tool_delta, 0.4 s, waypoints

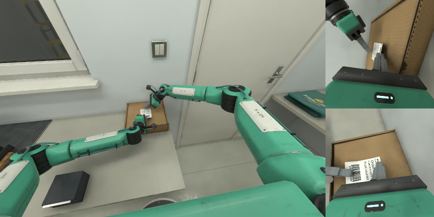R -125 535 585, -70 71 3, -6 -10 99, 0. L -114 545 488, 13 39 91, 6 91 -40, 0. Base. Camera 647, 0 69 73, 100 0 0

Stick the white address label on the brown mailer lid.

R494499505500500500503 L500500500500500500501 B500500500
